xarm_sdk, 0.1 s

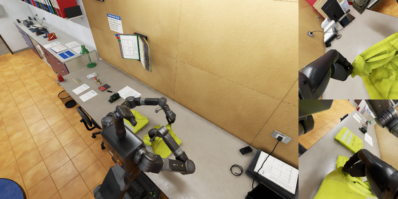R 258 -31 200, 0 0 -100, 4 100 0, 0, tips 15 41 125, 22 52 126, 6 53 126, -13 47 122, -27 49 109. L 490 -33 212, 0 0 -100, -3 100 0, 0, tips 15 -39 123, 22 -49 125, 4 -47 125, -12 -47 121, -28 -49 109. Base. Camera -246 -590 1359, 49 55 -68, 71 -70 -6
right.set_servo_cartesian([257.9, -30.6, 200.3, 179.9, -0.1, 177.8])
right.set_gripper_position(0)
right.move_thumb(15.1, 41.4, 125.1)
right.move_index(21.8, 52.4, 126.2)
right.move_middle(6.1, 52.9, 125.7)
right.move_ring(-12.7, 47.1, 121.8)
right.move_little(-27.2, 49.0, 109.3)
left.set_servo_cartesian([489.7, -33.4, 211.8, -179.8, -0.2, -178.1])
left.set_gripper_position(0)
left.move_thumb(15.4, -38.9, 122.7)
left.move_index(21.7, -48.7, 125.2)
left.move_middle(3.7, -46.7, 125.3)
left.move_ring(-12.2, -46.6, 121.4)
left.move_little(-27.9, -49.2, 109.1)
base.move(0.0, 0.0, 0.0)

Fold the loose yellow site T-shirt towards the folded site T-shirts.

right.set_servo_cartesian([258.2, -26.8, 197.9, 180.3, -0.2, 177.8])
right.move_thumb(20.9, 83.2, 100.6)
right.move_index(18.5, 27.9, 114.0)
right.move_middle(4.9, 40.7, 119.6)
right.move_ring(-12.6, 47.8, 121.8)
right.move_little(-27.1, 49.8, 109.3)
left.set_servo_cartesian([490.3, -30.1, 209.2, -179.3, -0.2, -178.1])
left.move_thumb(20.5, -72.9, 104.2)
left.move_index(18.1, -26.1, 112.8)
left.move_middle(5.2, -35.9, 118.9)
left.move_ring(-12.2, -46.5, 121.4)
left.move_little(-27.9, -50.0, 109.1)
base.move(0.0, -0.3, 0.0)
